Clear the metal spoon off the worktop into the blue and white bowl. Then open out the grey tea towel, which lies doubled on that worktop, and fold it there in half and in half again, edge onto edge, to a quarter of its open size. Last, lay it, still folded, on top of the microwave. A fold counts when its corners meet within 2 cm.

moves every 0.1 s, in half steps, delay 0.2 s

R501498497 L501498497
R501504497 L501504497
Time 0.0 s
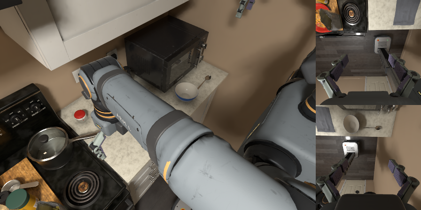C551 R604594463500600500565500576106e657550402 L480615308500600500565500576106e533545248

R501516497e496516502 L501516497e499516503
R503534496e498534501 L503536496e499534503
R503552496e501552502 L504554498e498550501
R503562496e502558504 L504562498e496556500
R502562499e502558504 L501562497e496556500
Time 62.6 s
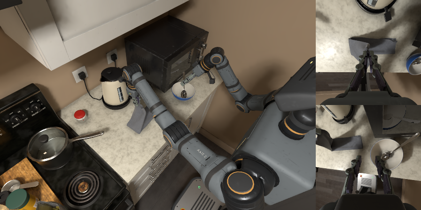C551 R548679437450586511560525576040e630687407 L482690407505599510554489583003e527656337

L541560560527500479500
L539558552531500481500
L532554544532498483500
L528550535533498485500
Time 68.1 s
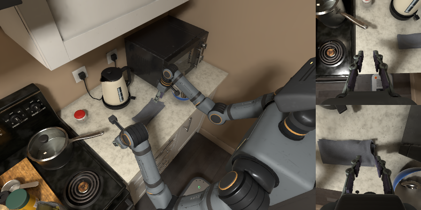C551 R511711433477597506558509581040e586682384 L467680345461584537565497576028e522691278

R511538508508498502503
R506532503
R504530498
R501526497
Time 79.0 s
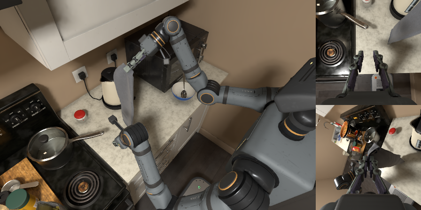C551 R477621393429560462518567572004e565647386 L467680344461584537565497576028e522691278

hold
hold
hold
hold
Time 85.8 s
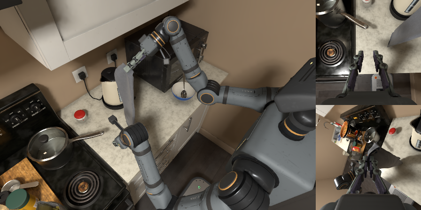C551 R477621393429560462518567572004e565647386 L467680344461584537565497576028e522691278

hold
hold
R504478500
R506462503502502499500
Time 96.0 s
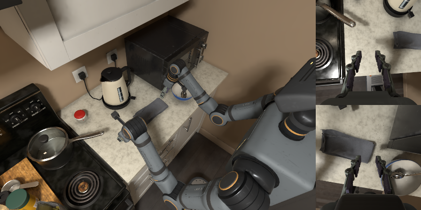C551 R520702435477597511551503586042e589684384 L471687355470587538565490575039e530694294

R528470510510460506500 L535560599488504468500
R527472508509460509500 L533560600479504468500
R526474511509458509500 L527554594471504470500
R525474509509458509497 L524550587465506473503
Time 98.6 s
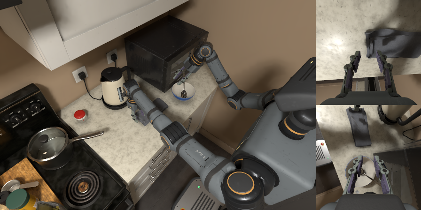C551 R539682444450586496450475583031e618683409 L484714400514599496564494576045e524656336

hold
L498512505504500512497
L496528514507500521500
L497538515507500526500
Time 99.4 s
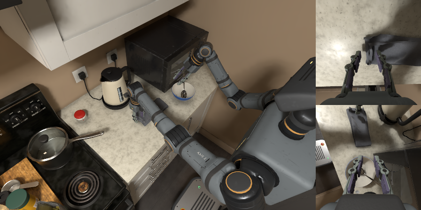C551 R538682444450586496450475583031e618683409 L483719402502600499565499576042e529662336

hold
hold
L501506493500500500460
L501506493498500501460
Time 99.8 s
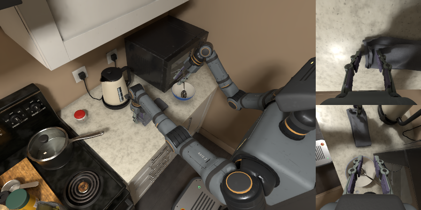C551 R539681444450586496450475583031e618683409 L483723403500600500565499576042e529662335

L501506493498500501460
hold
L501506493498500501464
hold
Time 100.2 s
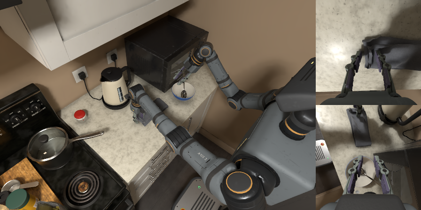C551 R539682444450586496450475583031e618683409 L483723403501600501565499576040e529662335

hold
R501498497
hold
hold
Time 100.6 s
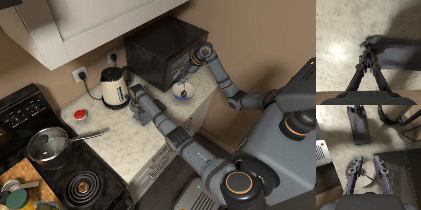C551 R538681444450586496450475583031e618683409 L483722403500600501565500576004e529663335

hold
hold
L506486494509500491500
L511466494517500484500
L516444496523498479500
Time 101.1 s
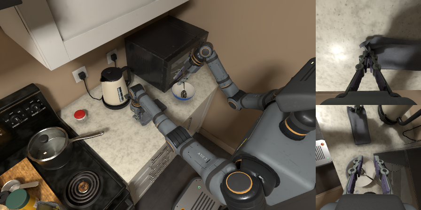C551 R539681444450586496450475583031e618683409 L483722403500600500565500576004e529663335

L520430499525500480500
L525424505525500480500
L527424508526500481500
L526428511525500482500
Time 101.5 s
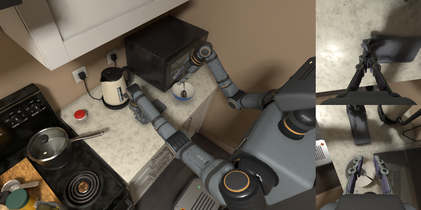C551 R538682444450586496450475583031e618683409 L484717403507599509564488576003e530668332

L524436510522500486500
L516456505515500490500
hold
hold
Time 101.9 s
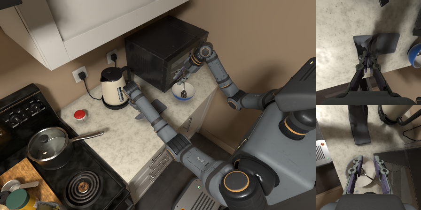C551 R539682444450586496450475583031e618683409 L489704405517595525562470573003e530670331

hold
hold
hold
hold
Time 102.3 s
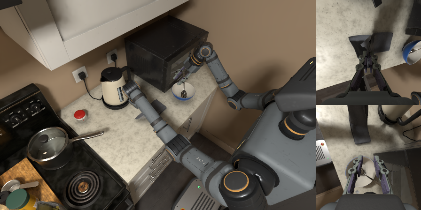C551 R539682444450586496450475583031e618683409 L490701405520594528561466572003e530670330

L501498497
L499498498
hold
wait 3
L509478504507500496500
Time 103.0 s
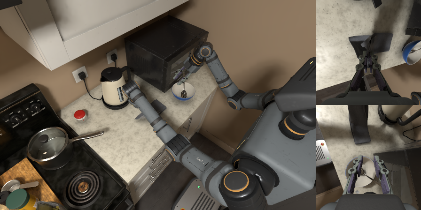C551 R539682444450586496450475583031e618683409 L489701406520594528561466572003e530670330

L519454510513500491500
L529426521519498485500
L535410524525498482500
L537402528527498479500
L538400529530500480500
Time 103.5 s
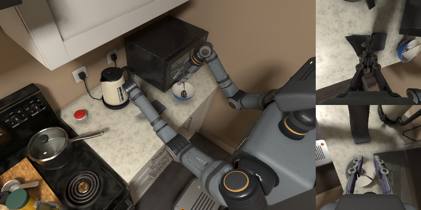C551 R538682444450586496450475583031e618683409 L491697407522592532560461570003e530670331

L538398529527500479500
L537396528526500481500
L536394526523498483500
L534392525522498486500
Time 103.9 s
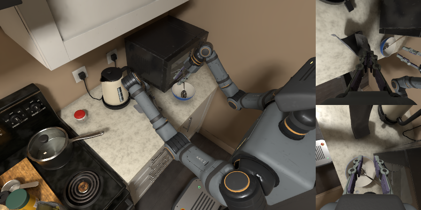C551 R539682444450586496450475583031e618683409 L498679413532582547553443563003e529668332

L531392524518498488500
L529392521515498490500
L526390520513498491500
L526390520512498493500
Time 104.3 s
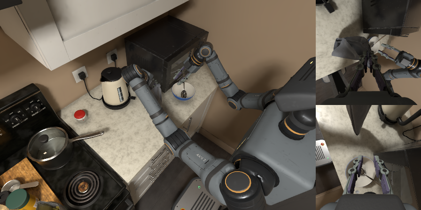C551 R539682444450586496450475583031e618683409 L503662418538573557547432556003e528664334

L523390517511498494500
L522392516508496498500
L519400510505496502500
L515408508503496505500
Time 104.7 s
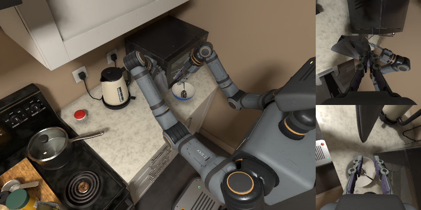C551 R539682444450586496450475583031e618683409 L508644422540567562544426551003e527656337

L511414503499496507500
L508418502498494508500
L507422501497494511500
L506432499497494511500
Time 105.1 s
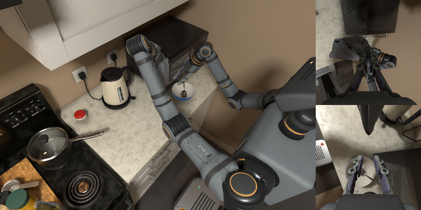C551 R539682444450586496450475583031e618683409 L510628424538567564544426551003e526645340

L504452498
hold
hold
hold
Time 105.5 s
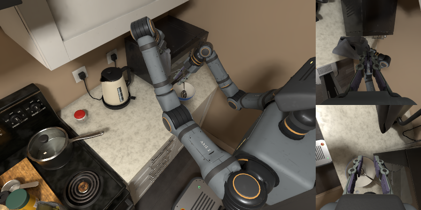C551 R539682444450586496450475583031e618683409 L511618425532570563546430554003e525635342

hold
hold
hold
hold
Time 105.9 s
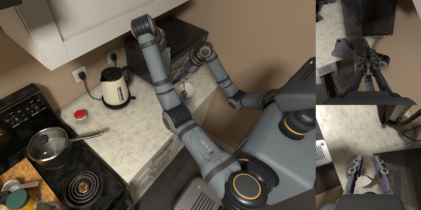C551 R538682444450586496450475583031e618683409 L511616425532571563546430555003e525634342

hold
hold
hold
hold
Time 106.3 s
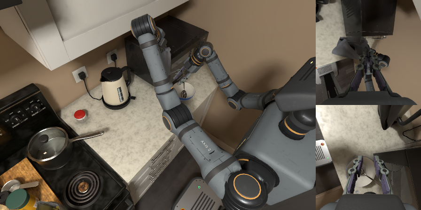C551 R539682444450586496450475583031e618683409 L511616425532571563546430555003e525634342

hold
hold
hold
hold
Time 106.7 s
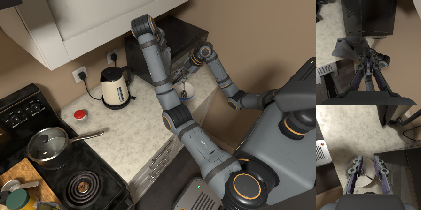C551 R539682444450586496450475583031e618683409 L511616425532571563546430555003e525634342

hold
hold
hold
hold
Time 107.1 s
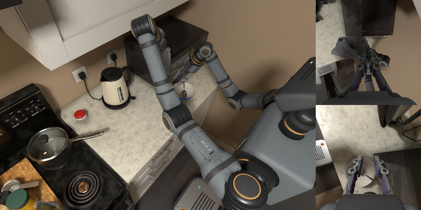C551 R539682444450586496450475583031e618683409 L511616425532571563546430555003e525634342

hold
hold
hold
hold
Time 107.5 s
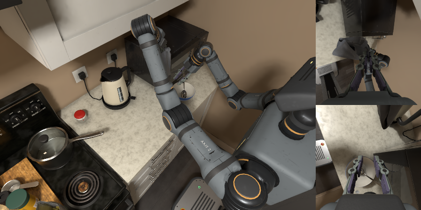C551 R539682444450586496450475583031e618683409 L511616425532571563546430555003e525634342

hold
hold
hold
hold
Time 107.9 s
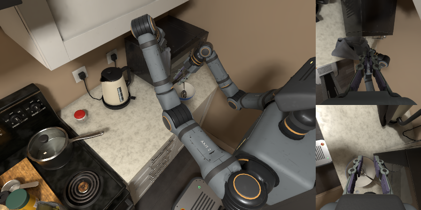C551 R539682444450586496450475583031e618683409 L511616425532571563546430555003e525634342

hold
hold
hold
hold
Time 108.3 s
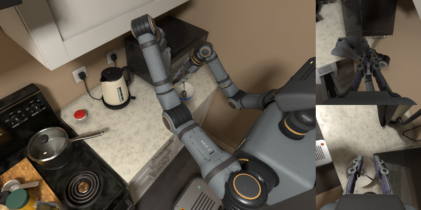C551 R539682444450586496450475583031e618683409 L511616425532571563546430555003e525634342

hold
hold
hold
hold
hold
